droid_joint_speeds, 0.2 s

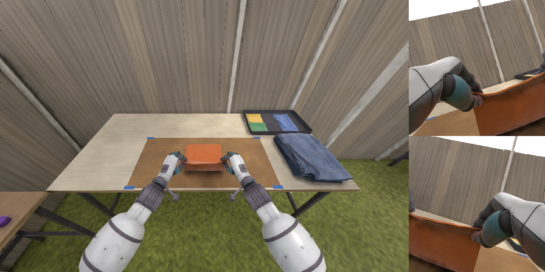R joints -1 26 -18 122 -9 -20 46, 582 -108 948, 66 39 -64, 70 0 72, 0, tips 20 48 153, 30 65 155, 6 64 153. L joints -1 28 -19 122 -15 -21 53, 581 113 947, 66 -38 -65, -70 -1 -71, 0, tips 21 -48 153, 30 -66 155, 6 -68 152. Torso joints 562. Base. Head 0 42. Camera 121 0 1549, 74 0 -67, 0 -100 0

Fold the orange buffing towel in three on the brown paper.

[0.43, 0.28, -0.23, 0.01, 0.16, -0.44, 0.27, 1.00, 0.000, 0.000, 0.000, 0.000, 0.000, 0.000, 0.000, 0.000, 0.000, 0.40, 0.20, -0.17, 0.00, 0.34, -0.38, 0.02, 1.00, 0.000, 0.000, 0.000, 0.000, 0.000, 0.000, 0.000, 0.000, 0.000, -0.001, 0.000, 0.000, 0.00, 0.00, 0.00]
